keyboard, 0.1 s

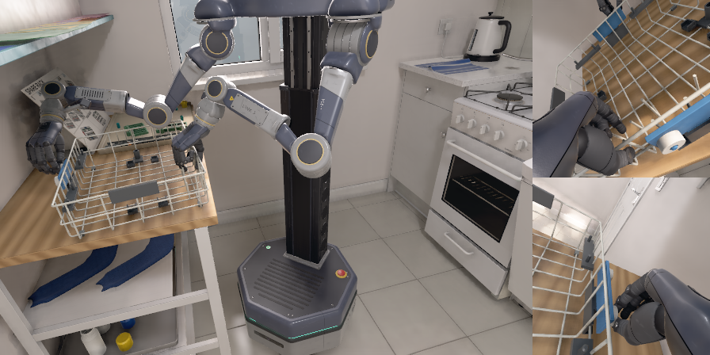R -629 416 835, 9 97 -24, -3 -24 -97, 3, tips 13 39 124, 21 57 126, 4 57 125, -12 58 122, -28 60 109. L -244 431 836, 0 100 0, 95 0 32, 11, tips 15 -28 125, 15 -64 125, 6 -43 75, -10 -40 66, -21 -39 59. Base. Camera 1328, -3 50 87, 100 6 0

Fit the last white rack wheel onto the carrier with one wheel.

R> d1 z2 L> x11
